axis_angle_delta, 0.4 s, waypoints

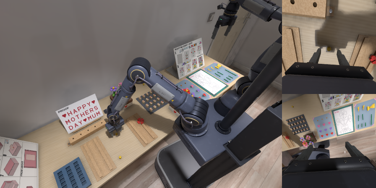R 401 -251 522, 0 0 -100, 0 -100 0, 110. L 300 548 39, 0 0 -100, 20 -98 0, 54. Base. Camera -189 653 924, 60 -34 -73, -45 -89 4

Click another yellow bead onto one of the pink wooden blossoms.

right position: 0.0 -0.1 0.0; rotation: 0.48 -0.88 -0.02 0.1
left position: 0.0 0.0 -2.3; rotation: -0.50 0.46 0.74 0.6; gripper: 2.9
base: 0.0 0.0 0.0
